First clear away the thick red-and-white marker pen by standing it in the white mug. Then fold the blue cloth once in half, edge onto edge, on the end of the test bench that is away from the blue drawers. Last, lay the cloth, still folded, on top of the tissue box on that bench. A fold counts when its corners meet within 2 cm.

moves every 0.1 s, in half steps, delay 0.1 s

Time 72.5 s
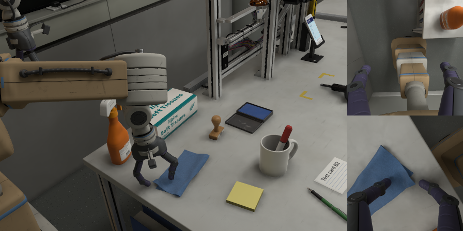C534 R472673424512599501402512484051t500466646i500534647e476572381 L387609470500600500575500434126t500575646i500426647e346522502

Rt500505500i500495500
hold
Rt500505500i500495500
Rt500505500i500495500
Rt500505500i500495500
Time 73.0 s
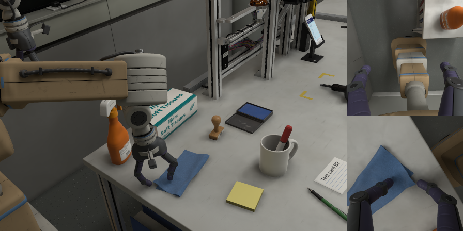C534 R472673424512599502402512484042t500471646i500530647e476572381 L387609470500600500575500434126t500575646i500426647e346522502

Rt500505500i500494500
Rt500505500i500495500
Rt500505500i500495500
Rt500505500i500495500
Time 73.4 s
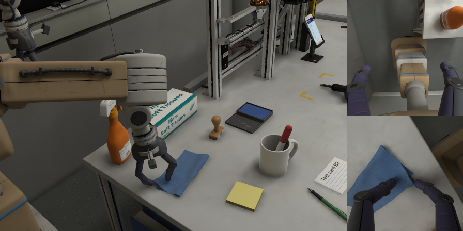C534 R472673424512599502402512484030t500477646i500523647e476572381 L387609470500600500575500434126t500575646i500426647e346522502

Rt500505500i500495500
Rt500505500i500494500
Rt500505500i500494500
Rt500505500i500494500
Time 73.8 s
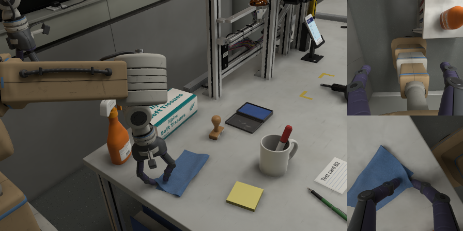C534 R472673424512599502402512484018t500483646i500518647e476572381 L387609470500600500575500434126t500575646i500426647e346522502

Rt500505500i500494500
Rt500505500i500494500
Rt500505500i500494500
Rt500505500i500494500
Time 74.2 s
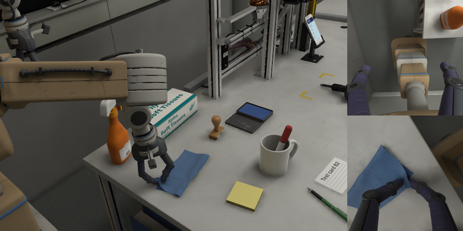C534 R472673424512599502402512484004t500490646i500511647e476572381 L387609470500600500575500434126t500575646i500426647e346522502

Rt500505500i500494500
Rt500506499i500493499
Rt500507499i500492499
Rt500514493i500479489
Rt500526485i500463476
Rt500535476i500453461
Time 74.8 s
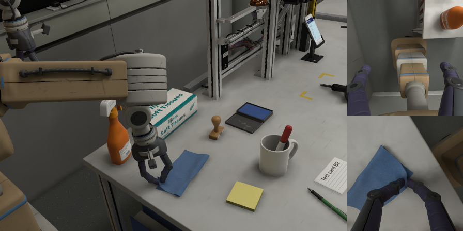C534 R472673424512599502402512484000t500492648i500507649e476572381 L387609470500600500575500434126t500575646i500426647e346522502

Ri500453462
hold
R498498499501500502500t500531479
hold
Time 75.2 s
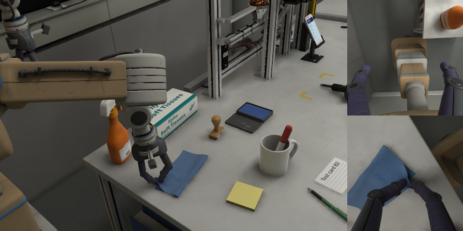C534 R472673424512599502402512484000t500496646i500509649e476572381 L386609470500600500575500434126t500575646i500426647e346522502

hold
hold
hold
hold
hold
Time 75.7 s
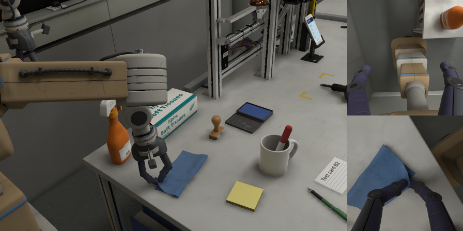C534 R472673424512599502402512484000t500497645i500509649e476572381 L387609470500600500575500434126t500575646i500426647e346522502

hold
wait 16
R501488498
R505478495t500524485i500456469
R509474489t500519490i500463478
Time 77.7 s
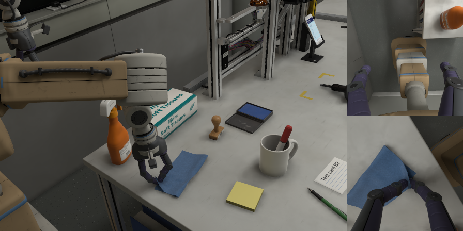C534 R473671423512599502402512484000t500498645i500509649e476571380 L387609470500600500575500434126t500575646i500426647e346522502

R511476487t500515492i500468482
R514486484t500513494i500472485
R512498484t500511495i500474487
R504510491t500510495i500476488
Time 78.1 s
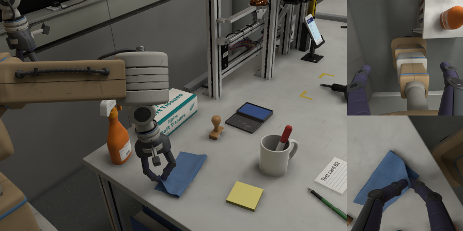C534 R475668421512599502402512484000t500497645i500510649e477569376 L387609470500600500575500434126t500575646i500426647e346522502

R493516498t500509496i500477489
R487514504i500478490
R485510504t500508496i500479490
R488504503t500508497
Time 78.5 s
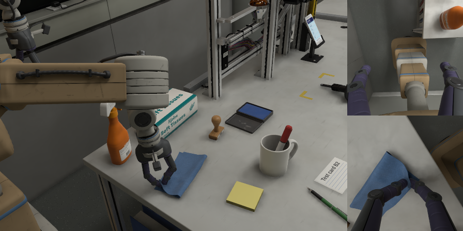C534 R475672420512599502402512484000t500497645i500510650e477570376 L387609470500600500575500434126t500575646i500426647e346522503

Ri500480491
Rt500507497
hold
Ri500481491
R496494501t500500499i500489494
R496492501t500486500i500504496
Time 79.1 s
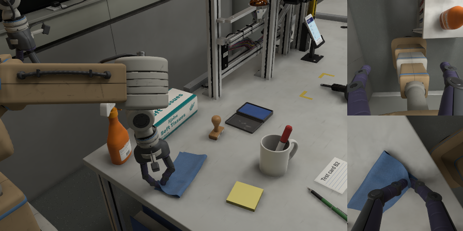C534 R474672421512599502402512484000t500497646i500510650e476571377 L387609470500600500575500434126t500575646i500426647e346522502

R498492499t500477501i500515497
R498492499t500478500i500518498
R496494499t500488500i500514500
R494496500t500497500i500506500
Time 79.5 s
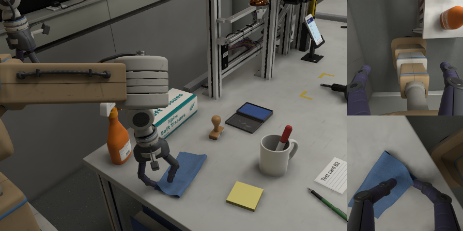C534 R474671421512599502402512484033t500474646i500523646e477571377 L387609470500600500575500434126t500575646i500426647e346522503

hold
R493496498
R491496498
hold
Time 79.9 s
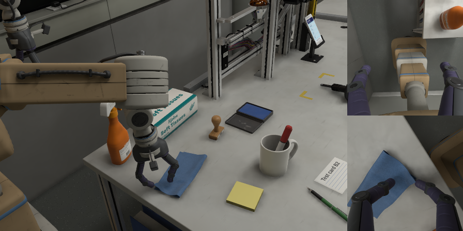C534 R473671420512599502402512484037t500473646i500526646e477571377 L387609470500600500575500434126t500575646i500426647e346522503

R494498500
R494498500
R491496498
R491494498
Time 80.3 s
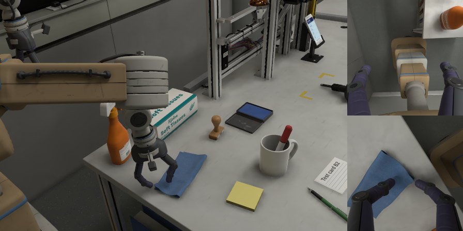C534 R472671420512599502402512484037t500473646i500526646e476571377 L387609470500600500575500434126t500575646i500426647e346522502

R494482500
R496466501500498500500
R502450506500492500500
R510444514499484502500
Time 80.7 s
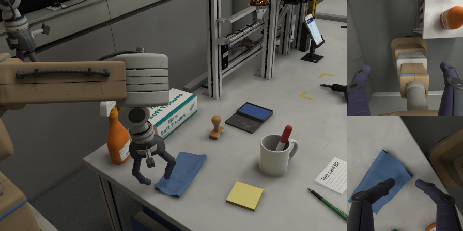C534 R471667421512599502402512483037t500473646i500526646e477569377 L387609470500600500575500434126t500575646i500426647e346522502

R519456524497472503500e501466516
R527474530497464503500
R530486533497462503500
R530488533497462505500
